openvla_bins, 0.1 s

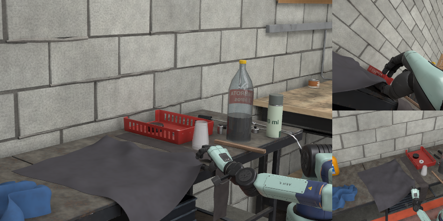R 127 183 1828, -50 28 82, -23 -95 18, 21, tips 15 29 125, 24 65 125, 6 65 125, -10 41 66, -21 39 60. Camera 1524, 2 -98 -22

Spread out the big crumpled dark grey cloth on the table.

130 129 132 128 127 128 55 128 128 128 128 128 128 128 128 128 128 128 128 128 128 128
